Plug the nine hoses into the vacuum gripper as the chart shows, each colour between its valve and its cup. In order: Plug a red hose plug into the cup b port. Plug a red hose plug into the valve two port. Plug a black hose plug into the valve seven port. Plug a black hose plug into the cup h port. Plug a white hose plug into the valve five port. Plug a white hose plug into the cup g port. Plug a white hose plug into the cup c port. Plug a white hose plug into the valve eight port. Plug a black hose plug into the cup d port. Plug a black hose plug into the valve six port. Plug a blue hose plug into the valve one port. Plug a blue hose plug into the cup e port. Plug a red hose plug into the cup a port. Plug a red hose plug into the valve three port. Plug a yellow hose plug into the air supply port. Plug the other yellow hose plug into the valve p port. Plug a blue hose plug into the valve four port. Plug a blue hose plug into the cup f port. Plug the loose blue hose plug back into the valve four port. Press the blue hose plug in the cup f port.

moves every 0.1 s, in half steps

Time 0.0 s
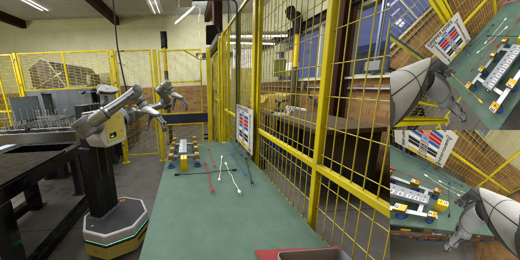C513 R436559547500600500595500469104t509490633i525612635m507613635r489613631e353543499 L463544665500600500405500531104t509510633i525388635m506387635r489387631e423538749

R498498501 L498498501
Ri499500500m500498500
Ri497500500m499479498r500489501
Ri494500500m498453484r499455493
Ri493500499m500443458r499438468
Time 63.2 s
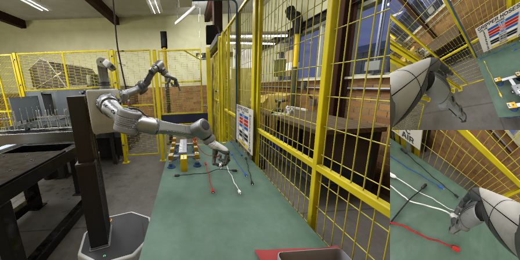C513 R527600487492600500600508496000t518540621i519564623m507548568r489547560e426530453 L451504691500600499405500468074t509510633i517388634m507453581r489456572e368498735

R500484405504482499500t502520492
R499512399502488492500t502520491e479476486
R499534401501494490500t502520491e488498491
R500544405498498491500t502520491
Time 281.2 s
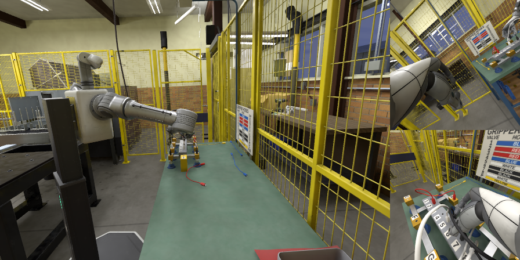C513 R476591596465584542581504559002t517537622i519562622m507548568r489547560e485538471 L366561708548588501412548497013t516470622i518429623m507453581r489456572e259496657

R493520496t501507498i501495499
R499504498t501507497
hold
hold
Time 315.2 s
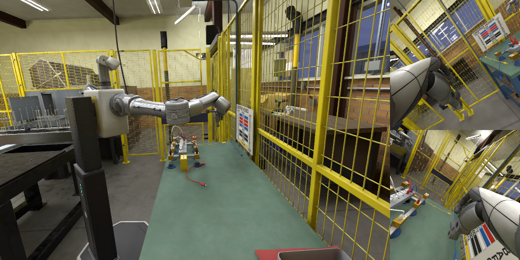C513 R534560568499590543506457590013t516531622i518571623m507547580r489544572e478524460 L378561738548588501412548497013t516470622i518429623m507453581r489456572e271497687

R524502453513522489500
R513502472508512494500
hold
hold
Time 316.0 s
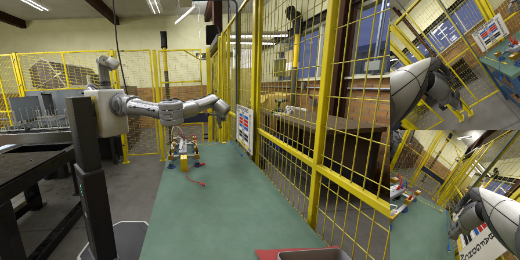C513 R537560560507588547513452587013t516531622i518571623m507547580r489544572e472524454 L382561737548588501412548498013t516470622i518429623m507453581r489456572e272497688

B499500456
B498499443
B498499437
B498499439
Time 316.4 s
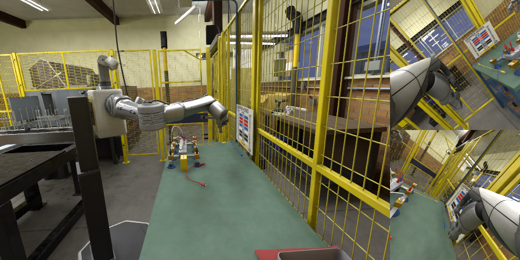C513 R535560529515588545527452584013t516531622i518571623m507547580r489544572e456524436 L411561729547588493413548513013t516470622i518429623m507453581r489456572e293497697

B499499447
B499499460
B499500478
hold
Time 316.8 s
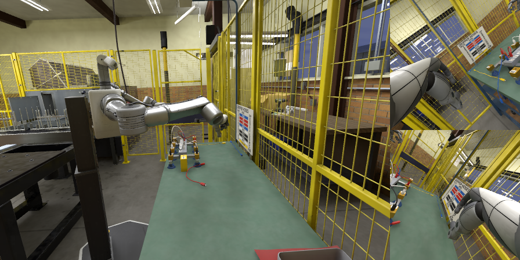C513 R532561511519588544535452581013t516531622i518571623m507547580r489544572e441524424 L428561721546588488415548521013t516470622i518429623m507453581r489456572e310497703

hold
hold
hold
hold
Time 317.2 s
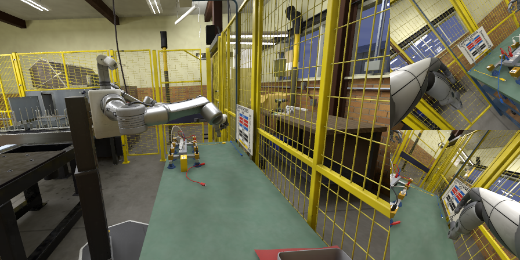C513 R532560511519588544535452581013t516531622i518571623m507547580r489544572e441524424 L428561722547588488415548521013t516470622i518429623m507453581r489456572e310497703

L508502494491496504500
L520506493479492509500
L536508489474492514500
L546508483471492517500
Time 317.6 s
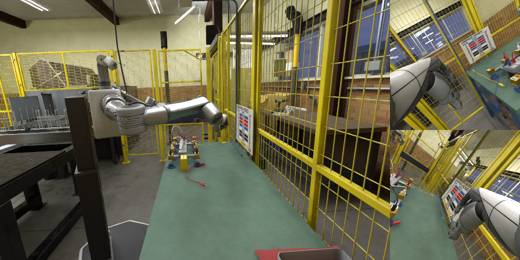C513 R532560511519588544535452581013t516531622i518571623m507547580r489544572e441524424 L433562720541588477411544510013t516470622i518429623m507453581r489456572e314500705

L551508478470492521500
L551510478471494524500
L553518477475496527500
L553532477477496527500
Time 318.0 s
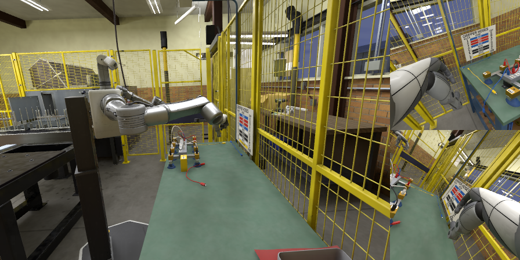C513 R532560511519588544535452581013t516531622i518571623m507547580r489544572e441524424 L444566714526588461404528499013t516470622i518429623m507453581r489456572e327504709

L553556478479496528500
L549578479483498527500
L542592482490498522500
L533598486494498517500
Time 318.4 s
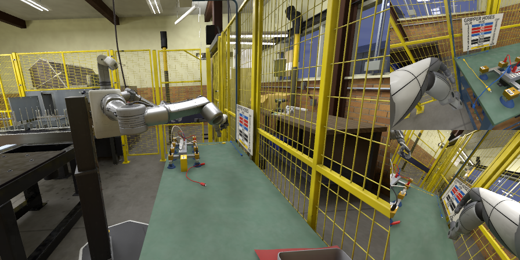C513 R532560511519588544535452581013t516531622i518571623m507547580r489544572e441524424 L452580710512586451401512496013t516470622i518429623m507453581r489456572e344511711

L524604488497500512500
L519604488498500508500
L513606491500500506500
L510606492501500504500
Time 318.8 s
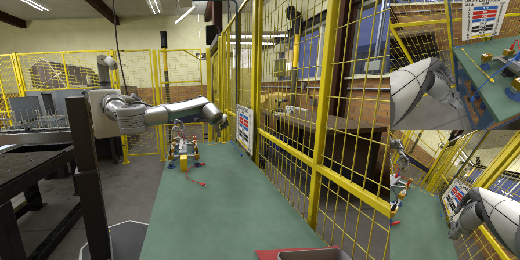C513 R532560511519588544535452581013t516531622i518571623m507547580r489544572e441524424 L457605708505586449400503496013t516470622i518429623m507453581r489456572e355524710

L512606495
L512606495500498502500
L512604495501498504500
L512598495
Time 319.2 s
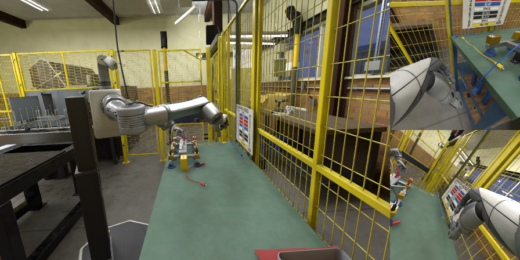C513 R532560511519588544535452581013t516531622i518571623m507547580r489544572e441524424 L460628707503585448400501496013t516470622i518429623m507453581r489456572e364541706

L510580494501500502500
L507560496
L503532497
hold
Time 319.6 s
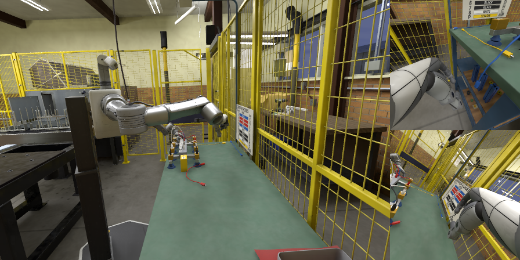C513 R532560511519588544535452581013t516531622i518571623m507547580r489544572e441524424 L462639706502585448400500496013t516470622i518429623m507453581r489456572e370551700

hold
hold
L504508478507500504500
L509516457515500508500
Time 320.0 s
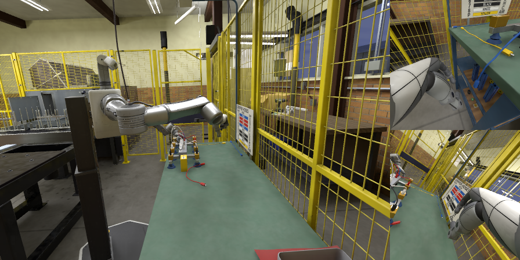C513 R532560511519588544535452581013t516531622i518571623m507547580r489544572e441524424 L462640703500587451400498496013t516470622i518429623m507453581r489456572e370551701

L513522441518500509500
L511522439518502509500
L509520442515502508500
L504512453509500504500
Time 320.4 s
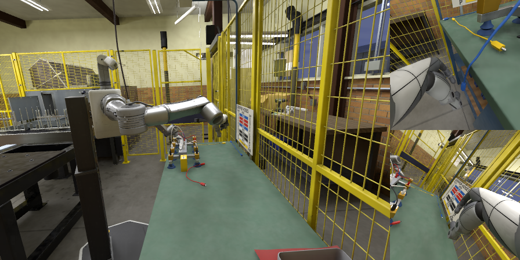C513 R532560511519588544535452581013t516531622i518571623m507547580r489544572e441524424 L465644693495592460400493496013t516470622i518429623m507453581r489456572e373547701

L501508465
L500504477
L499502487
hold
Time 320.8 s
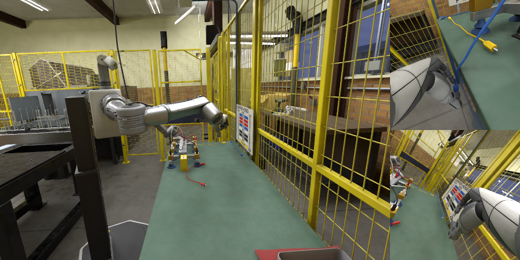C513 R532560511519588544535452581013t516531622i518571623m507547580r489544572e441524424 L465646688495592462400492495013t516470622i518429623m507453581r489456572e374546701

L496498499
Lt500498500i500501500
Lt501495500i500505500
hold
Lt501495500i501505500
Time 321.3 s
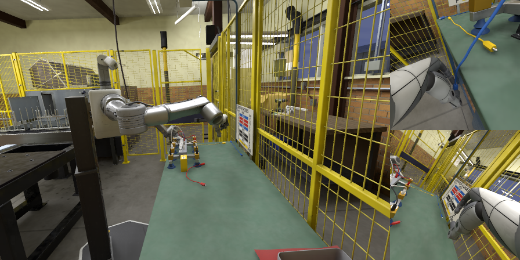C513 R532560511519588544535452581013t516531622i518571623m507547580r489544572e441524424 L465646688495592462400492495006t517466622i518433624m507453581r489456572e374546701

Lt501495500i501505500
Lt501495500i501505500
Lt500499500i500501500
Lt500495498i500505497m500500498r500500499
